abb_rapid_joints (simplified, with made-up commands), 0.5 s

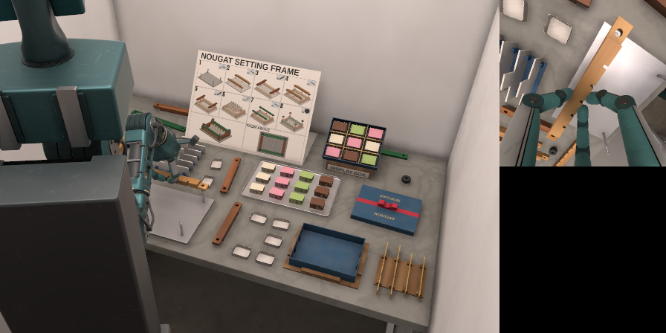R joints 5 13 109 -14 -81 -164, 501 -70 84, 4 -3 -100, -91 42 -5, 19, tips 0 -26 153, 12 7 149, -12 7 148. Torso joints 744. Base. Camera -608 -230 1012, 77 -5 -63, -7 -100 0
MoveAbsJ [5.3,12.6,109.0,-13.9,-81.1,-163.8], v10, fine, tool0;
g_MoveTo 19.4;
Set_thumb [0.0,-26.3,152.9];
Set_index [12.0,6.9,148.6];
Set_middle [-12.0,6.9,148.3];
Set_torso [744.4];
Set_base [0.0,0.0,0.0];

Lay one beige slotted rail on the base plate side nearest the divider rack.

MoveAbsJ [5.5,12.3,108.2,-13.5,-80.1,-163.4], v20, fine, tool0;
g_MoveTo 4.5;
Set_thumb [0.0,-10.6,146.6];
Set_index [5.7,3.0,145.1];
Set_middle [-5.7,3.1,144.8];
